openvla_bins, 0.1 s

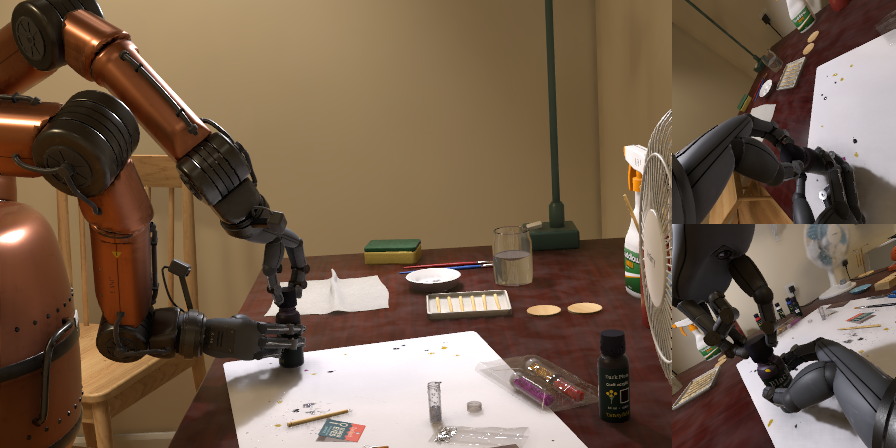R -63 145 1507, 75 6 66, 65 11 -75, 27, tips 13 19 104, 20 58 105, 5 59 105, -8 36 46. L -67 92 1496, 8 97 22, -56 22 -80, 20, tips 13 -23 104, 20 -55 105, 6 -55 104, -9 -36 47. Camera 503, -8 -97 -21

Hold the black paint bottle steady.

128 128 128 128 128 128 38 128 128 128 128 128 128 128 128 128 128 128 128 128 128 128 128 128 128 17 128 128 128 128 128 128 128 128 128 128 128 128
